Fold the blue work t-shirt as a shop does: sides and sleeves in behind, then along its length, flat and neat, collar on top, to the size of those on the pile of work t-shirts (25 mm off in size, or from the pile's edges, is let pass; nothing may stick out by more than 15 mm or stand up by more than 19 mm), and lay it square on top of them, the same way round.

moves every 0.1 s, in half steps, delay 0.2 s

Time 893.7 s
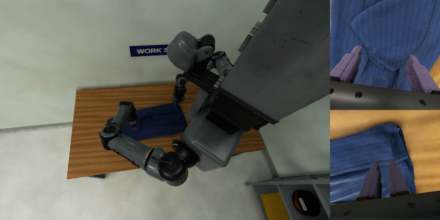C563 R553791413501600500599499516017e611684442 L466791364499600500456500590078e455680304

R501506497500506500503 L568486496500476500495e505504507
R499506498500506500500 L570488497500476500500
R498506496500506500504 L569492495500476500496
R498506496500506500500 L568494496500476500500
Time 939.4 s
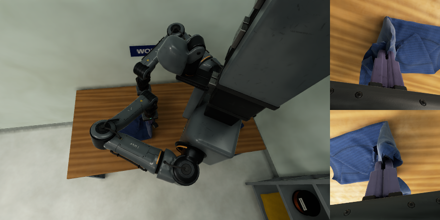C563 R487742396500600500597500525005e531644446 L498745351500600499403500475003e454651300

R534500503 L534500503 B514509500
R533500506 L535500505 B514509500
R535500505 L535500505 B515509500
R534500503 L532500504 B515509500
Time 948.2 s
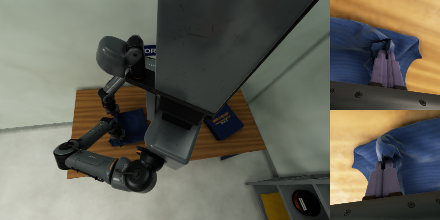C563 R428788381500600500597500525005e475674416 L444789332500600500403500475003e416673281

R494514496 L496514495
R494516496 L494516496
R496518495 L495516498
R494518496 L495516498501500502500
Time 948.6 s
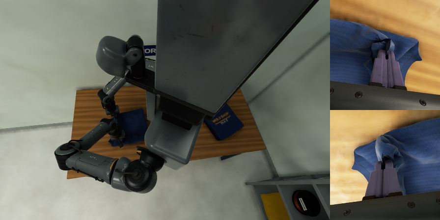C563 R427791380500600500597500525005e475676414 L443792332500600500403500475003e417674281

R492518497 L492518497
R492520497 L492518497e505520491
R495520498 L495518498e506524489
R495520498 L495520498e507520495
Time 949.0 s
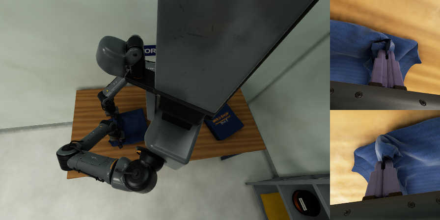C563 R425795379500600500597500525005e474679410 L441796331500600500403500475003e417677280

R492518497 L495520498
R492518497 L493518499
R495518498 L496516500
R496518500 L496516500
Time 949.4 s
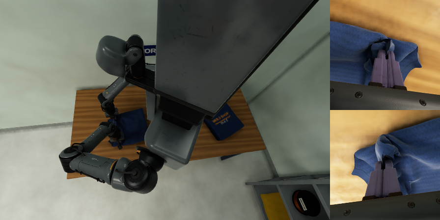C563 R424800378500600500597500525005e473682407 L440800330500600500403500475003e418681279

R496516500 L495514498
R496514500 L495512498
R496510500 L497510499
hold
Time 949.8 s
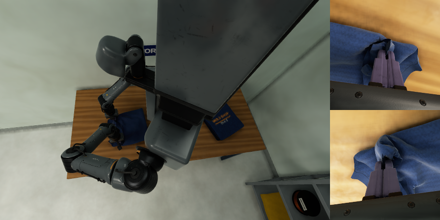C563 R423803378500600500597500525005e473685403 L439803330500600500403500475003e419683279

R500502500
L498500501
hold
hold
hold
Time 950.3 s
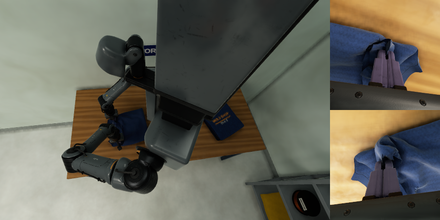C563 R423804378500600500597500525005e473685403 L439804330500600500403500475003e420683279

hold
R500500500500500500504 L500500500500500500515
L500500500500500500506
hold
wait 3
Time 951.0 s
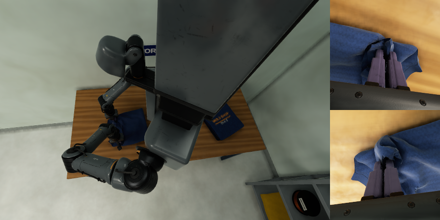C563 R423804378500600500597500525007e473685403 L439804330500600500403500475018e420683279

hold
hold
R500500500500500500508 L500500500500500500507
hold
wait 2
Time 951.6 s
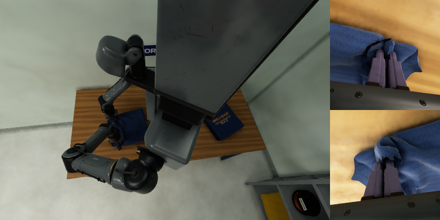C563 R423804378500600500597500525007e473685403 L438804330500600500403500475009e420683279

hold
hold
R500500500500500500508 L500500500500500500508
hold
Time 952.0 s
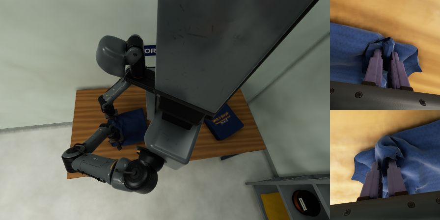C563 R423804378500600500597500525015e473685403 L438804330500600500403500475015e420683279

R500500500500500500508 L500500500500500500508
hold
R500500500500500500508 L500500500500500500508
hold
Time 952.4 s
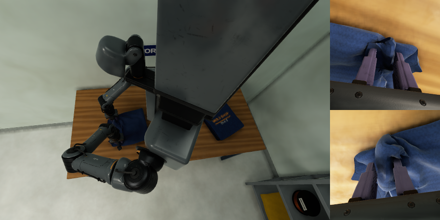C563 R423804378500600500597500525031e473685403 L438804330500600500403500475031e420683279

R500496500
R500480500 L500496500
R501460502 L500490500
R501450502e494462528 L500486500
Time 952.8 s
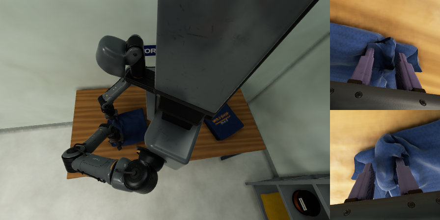C563 R423802378500600500597500525039e473684404 L439804330500600500403500475039e419683279

R504448500500502500500 L500486500
R506458498500504500500 L500486500
R506472500499508498500 L500484500
R511484500499518498500 L502482499
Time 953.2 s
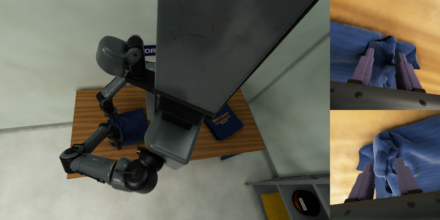C563 R424792378499600500597500524039e473677410 L438801330499600500403500475039e418681278

R515490500500526500503 L500482500
R524494501500530500500 L500484500
R529494501500530500507 L500484500
R535494501500532500500 L500484500
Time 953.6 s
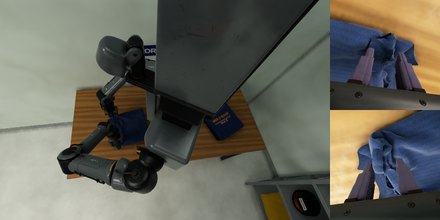C563 R427789378500600500600500506039e475676415 L439797330500600500403500475039e417679277

R541494500500534500505 L500484500e496486506
R548494500499534498500 L500486500
R550496501499534498506 L500486500499500498500
R551498498500536500500 L500488500
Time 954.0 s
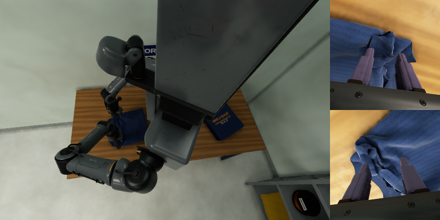C563 R436787379500600500598500481051e481678421 L438793330499600500403499475039e416676277

R553498498500536500505e528506527 L501490502498500501503
R553498498500536500500e528504525 L503492501
R550498497500536500505 L503492503500500500497
R545500494499534498500 L504492505
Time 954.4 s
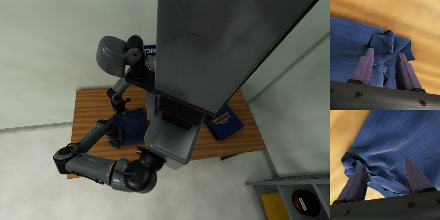C563 R447787378500600500589501455062e487680428 L439791330500600499403500475039e416675278

R540500492499534498504 L507492508500500500495
R534500493500534500500 L510494509
R530502490500534500504 L511494511500500500497
R528508484500534500500 L513494510
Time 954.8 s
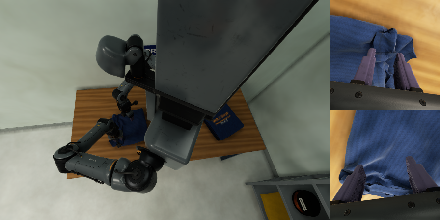C563 R456786377500600500574500433071e492683431 L440789332500600500403500475034e416674279

R525510481500532500503 L513496512500500500497
R524512479500532500500 L515496511
R523514478500530500504e504516494 L516496513500500500497
R521514476500528500500 L513498512
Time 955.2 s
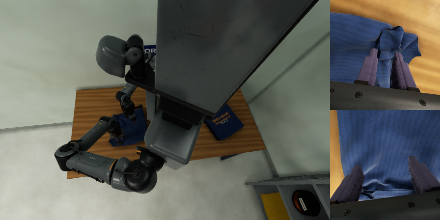C563 R462788373500600500555500416078e495687431 L443788334500600500403500475028e417675281

R519514477500526500500 L513498512500500500497
R517516478497524499500 L513498512
R513514479500522500505 L513500512
R512512482500520500500 L511500511
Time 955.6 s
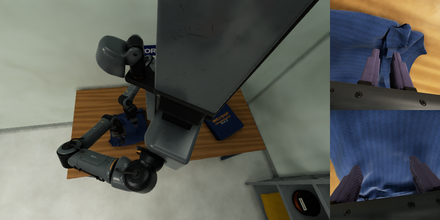C563 R466792368500600500537500407082e496691429 L446788337500600500403500475022e418676284

R510510483500518500500 L509500507
R507508491500510500500
L501500502500500500503
hold
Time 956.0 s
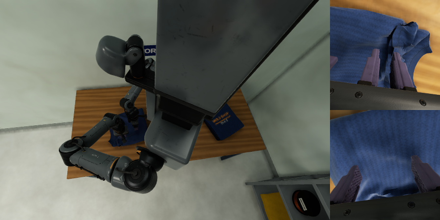C563 R469794365500600500525500403087e496694426 L448788339500600500403500475022e419676286

hold
hold
L499500498500500500503
L499500498500500500495
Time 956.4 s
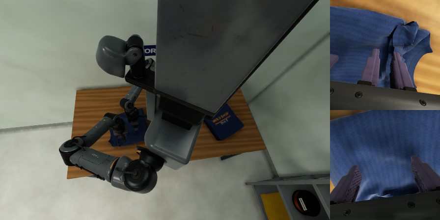C563 R469794365500600500525500403087e496694427 L448788339500600500403500475025e419676286

hold
hold
hold
R502500499 L504500500 B501501499
R504500498 L506500500 B502502498
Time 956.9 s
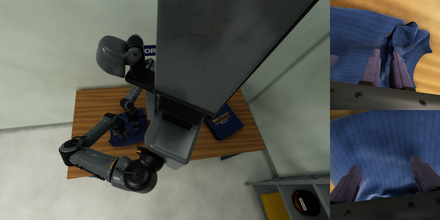C563 R469794365500600500525500403087e496694427 L448788339500600500403500475020e419676286

R506500500500498500500 L508500499500498500500 B504503497
R508500499 L510500498 B505503496
R511500500500498500500 L510500498500498500500 B506504494
R513500499500498500500 L514500497500498500500 B506505493
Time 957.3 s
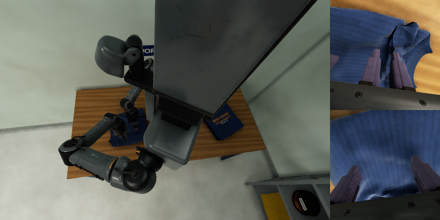C563 R469794365500600500525500403087e496694427 L448788339500600500403500474020e417677286

R514500498500496500500 L516500496500496500500 B507506493
R516500498 L518500497500496500500e503502507 B509507493
R517500499500496500500 L521500498500496500500e503502507 B510508491
R515500500500496500500 L520498496500496500500e504506505 B510508490
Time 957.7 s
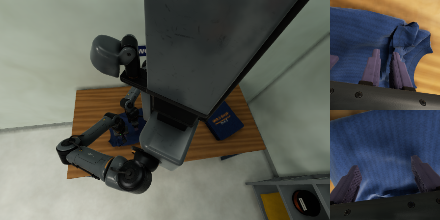C563 R469794365500600500525500403087e496695427 L449788338500600500403500474020e413678288

R519500499500496500500 L524500495500496500500e504506505 B511508490
R521500498500496500500 L526500496500496500500 B512509490
R519500499500496500500 L524500496500496500500 B512510489
R523500497500496500500 L526500494500496500500 B512510488
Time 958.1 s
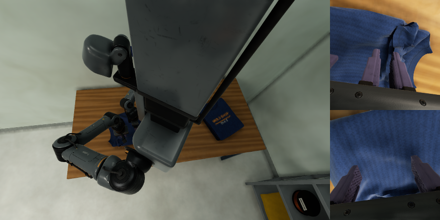C563 R469794365500600500525500403087e495695428 L449788339500600500403500474020e407679292

R525502498500496500500e504496505 L527500493500496500500 B513510488
R523500499500496500500e504496505 L527500498500496500500 B513510488
R520498501500494500500 L524500496500494500500 B513510488
R525500498 L530500494500494500500 B513510488
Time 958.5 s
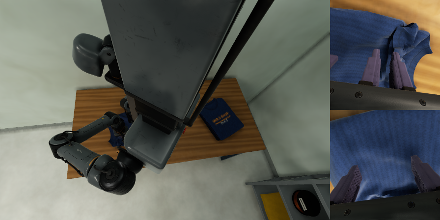C563 R469794364500600500525500403087e494695428 L448788338500600500403500475020e401681296

R524500496500496500500 L530500494500496500500 B513510488
R519500499500494500500 L524500496500496500500 B512509488
R520500501 L524500496500496500500 B512509489
R523500499500496500500 L526500496500496500500 B512509490
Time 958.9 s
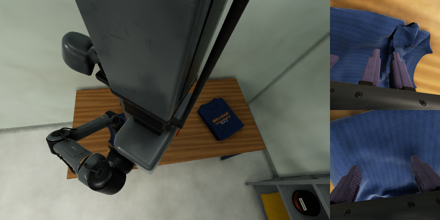C563 R469794364500600500525500403087e494695429 L448788339500600500403500475020e396684300

R521502498500496500500 L524500495500496500500 B511509490
R516502498500496500500 L522500495500496500500 B510508490
R519500499500496500500 L522500495499496498500e509502511 B510508491
R517500499500496500500 L519500499500496500500 B509507492
